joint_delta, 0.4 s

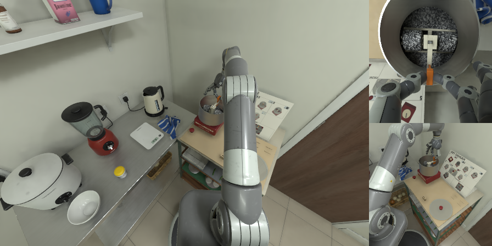R joints -3 52 -15 52 -13 92 -93, 780 -39 1148, 1 4 -100, 56 83 4, 9, tips 0 -19 175, 30 95 176, 0 14 177, -30 95 177. Torso joints 880. Base. Camera 18 161 1745, 64 4 -76, 6 -100 0

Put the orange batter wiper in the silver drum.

R502507506525516459511491t500508497i500500500m500488495r500500500 B500500500
